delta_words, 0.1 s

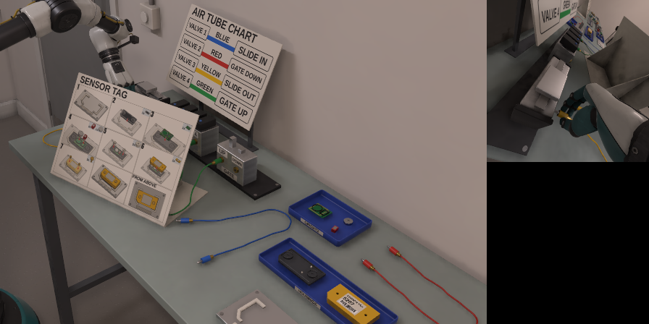R -352 935 1791, 1 100 1, 58 0 -82, 7, tips 15 33 124, 24 56 125, 6 55 125, -10 43 56, -22 42 51. Base. Camera 1858, 2 54 84, 100 -4 0

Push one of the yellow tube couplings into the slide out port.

R right 6 away 3 tipaway 0 close 7t503517494i498491496m500493497r500500500l500500500 B500500500
